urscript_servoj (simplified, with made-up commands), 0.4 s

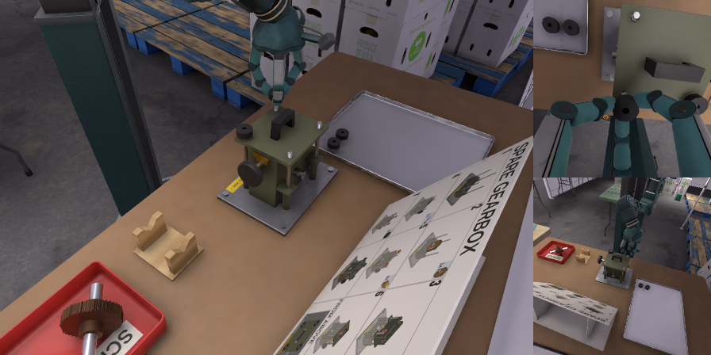R joints 69 6 105 42 -106 105, 263 -283 188, 0 0 -100, -94 -34 0, 23, tips 0 -17 151, 21 12 153, -15 9 151. Torso joints 817. Base. Camera 120 -893 571, 14 69 -70, 98 -19 1
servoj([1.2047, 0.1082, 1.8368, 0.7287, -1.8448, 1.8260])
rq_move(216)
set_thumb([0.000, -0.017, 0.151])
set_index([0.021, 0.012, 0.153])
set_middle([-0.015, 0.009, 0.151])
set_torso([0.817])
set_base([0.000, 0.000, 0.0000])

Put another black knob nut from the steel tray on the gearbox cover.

servoj([1.2021, 0.1080, 1.7934, 0.7280, -1.8417, 1.7617])
rq_move(242)
set_thumb([0.001, -0.003, 0.144])
set_index([-0.007, -0.004, 0.136])
set_middle([0.005, 0.002, 0.141])
set_base([0.000, 0.000, -0.0003])
